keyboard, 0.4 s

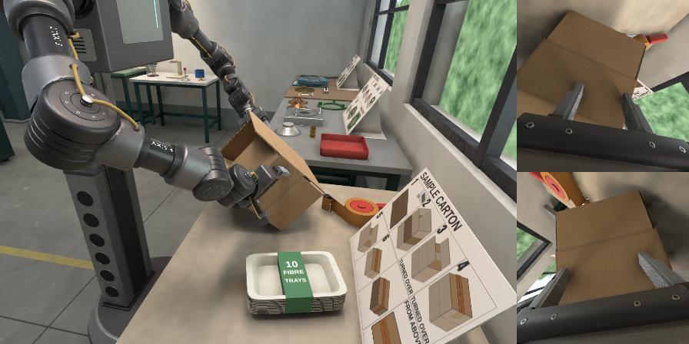R 39 405 714, 43 45 78, -67 74 -6, 110. L 29 381 1012, 46 56 -69, 81 -58 8, 61. Base. Camera 589, 1 45 89, 100 -2 0

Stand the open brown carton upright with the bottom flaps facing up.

R> a2 r1 s9 k2 q7 j14 L> a30 f3 s13 k3 q7 j14 x1
